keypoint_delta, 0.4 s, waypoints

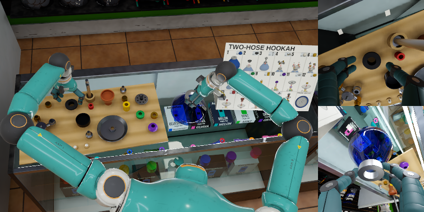R 213 1064 729, -32 93 18, -47 1 -88, 47, tips 0 -34 145, 12 31 146, -12 30 146. L -287 1132 735, 0 100 0, 97 0 -23, 68, tips 0 43 146, 12 -42 146, -12 -42 146. Base. Camera 1190, 6 84 54, 100 -7 0

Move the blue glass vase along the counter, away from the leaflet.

R500489487490499486507499512t500525493i500480495m500479495 L500500500504500499496500501t500500500i500500500m500500500 B500500500
